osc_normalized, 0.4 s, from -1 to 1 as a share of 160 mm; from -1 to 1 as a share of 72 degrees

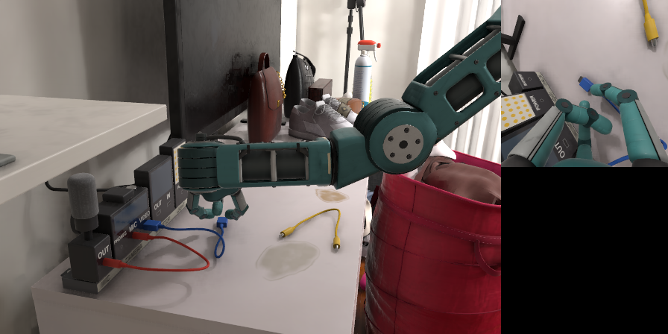R 510 -310 48, -20 -54 -82, 28 77 -57, 29, tips 0 29 107, 17 10 152, -17 10 152. Base. Camera 688 456 405, -28 -90 -33, -96 30 0

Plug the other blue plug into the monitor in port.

[-0.022, -0.022, -0.152, 0.000, 0.000, 0.000, 0.60, 0.000, 0.000, 0.000, 0.000, 0.000, 0.000, 0.000, 0.000, 0.000, 0.000, 0.000, 0.000]
